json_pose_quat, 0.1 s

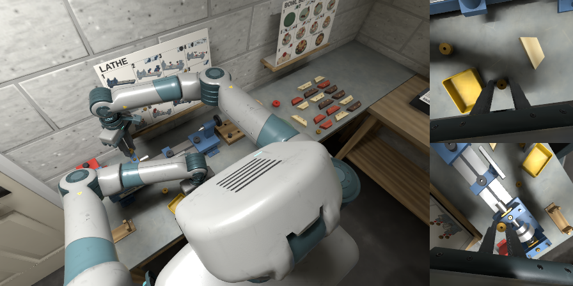R 621 79 199, 0 -1 -100, -66 75 0, 23. L 380 -79 21, 0 0 -100, 0 -100 0, 39. Base. Camera 49 83 926, 47 -34 -82, -57 -82 1
{"right": {"position": [0.621, 0.079, 0.199], "rotation": [0.002, 0.352, -0.936, 0.002], "gripper": 0.023}, "left": {"position": [0.380, -0.079, 0.021], "rotation": [0.002, 1.000, -0.001, -0.001], "gripper": 0.039}, "base": [0.000, 0.000, 0.000]}

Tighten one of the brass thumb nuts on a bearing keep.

{"right": {"position": [0.620, 0.079, 0.199], "rotation": [0.003, 0.131, -0.991, 0.002], "gripper": 0.018}}
